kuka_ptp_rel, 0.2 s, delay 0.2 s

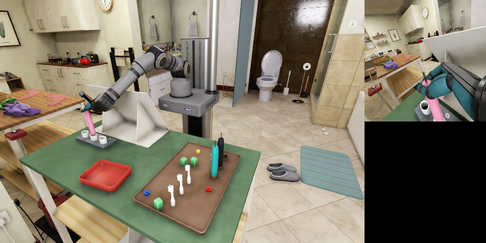R joints -8 62 -26 67 133 -72 9, 554 -261 173, 40 -77 -50, -88 -47 2, 0, tips 15 33 103, 15 44 103, 5 39 52. Torso joints 582. Base. Camera 1039 601 507, -77 -47 -43, -51 86 -4

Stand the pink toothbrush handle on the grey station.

PTP_REL {A1 0.15, A2 0.59, A3 0.12, A4 -0.25, A5 0.00, A6 0.15, A7 0.33}
